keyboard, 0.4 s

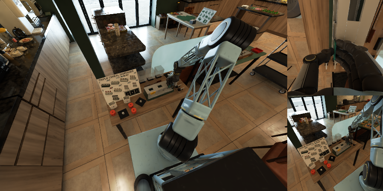R 313 803 750, -3 100 8, -42 -9 90, 0, tips 0 -13 175, 30 10 178, 0 10 178, -30 9 178. Base. Camera 938, 0 80 60, 100 0 0

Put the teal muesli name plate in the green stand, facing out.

> r1 z3 thumb 0 -10 3 index 0 8 2 middle 0 7 2 ring 0 8 3
